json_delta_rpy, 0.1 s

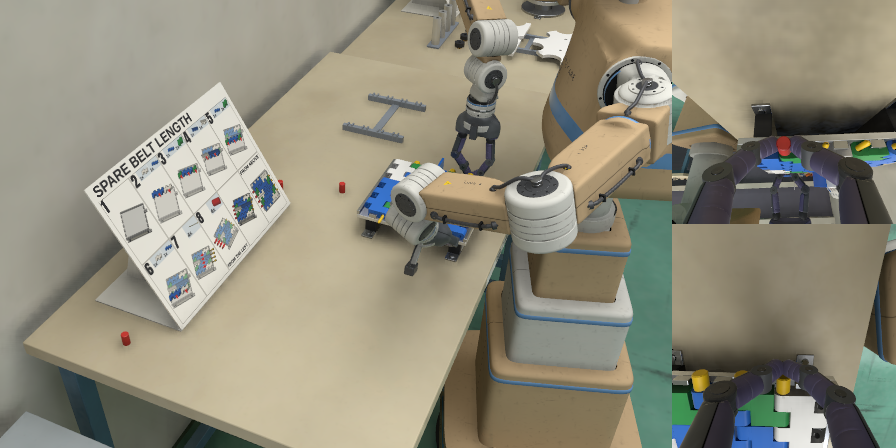R 257 -6 922, 0 2 -100, -95 30 0, 0, tips 0 -8 146, 0 4 147. L 330 233 921, -21 -68 -70, 95 -30 0, 7, tips 0 12 145, 0 -11 146. Base. Camera 384 1375 1830, 10 -78 -61, -99 -12 0

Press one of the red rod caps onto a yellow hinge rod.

{"left": {"position": {"x": 0.4, "y": 2.7, "z": 0.3}, "grip": 0.00}}
